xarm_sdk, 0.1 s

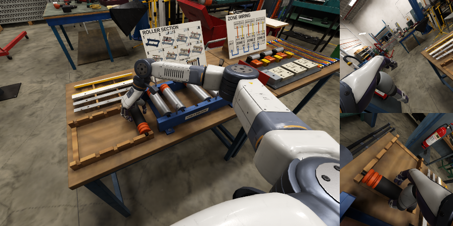R 591 -109 52, 0 -14 -99, 0 99 -14, 54, tips 15 13 124, 24 81 125, 6 81 126, -10 40 66, -21 39 60. L 441 395 374, 42 0 -91, -91 0 -42, 96, tips 15 12 123, 21 -106 124, 4 -106 125, -13 -107 122, -28 -104 102. Base. Camera 122 -36 539, 61 -31 -72, -45 -89 0
right.set_servo_cartesian([591.1, -109.0, 52.2, -172.0, 0.1, -179.8])
right.set_gripper_position(476)
right.move_thumb(14.6, 12.5, 124.0)
right.move_index(23.8, 81.1, 125.2)
right.move_middle(6.3, 81.4, 125.8)
right.move_ring(-9.7, 40.2, 66.1)
right.move_little(-21.1, 39.1, 59.6)
left.set_servo_cartesian([441.4, 395.5, 373.6, -155.0, 0.0, -90.1])
left.set_gripper_position(850)
left.move_thumb(15.0, 12.0, 123.1)
left.move_index(21.1, -105.7, 124.2)
left.move_middle(4.0, -106.2, 125.3)
left.move_ring(-12.6, -106.9, 121.5)
left.move_little(-28.2, -104.4, 102.2)
base.move(0.0, 0.0, 0.0)

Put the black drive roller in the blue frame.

right.set_servo_cartesian([591.1, -111.2, 39.2, -172.0, 0.1, -179.8])
right.set_gripper_position(471)
right.move_thumb(14.6, 12.9, 124.0)
right.move_index(23.8, 80.8, 125.2)
right.move_middle(6.3, 81.3, 125.8)
right.move_ring(-9.8, 39.9, 65.6)
right.move_little(-20.9, 39.1, 59.7)
left.set_servo_cartesian([441.2, 395.3, 374.1, -155.0, 0.0, -90.1])
base.move(0.0, -0.2, 0.0)
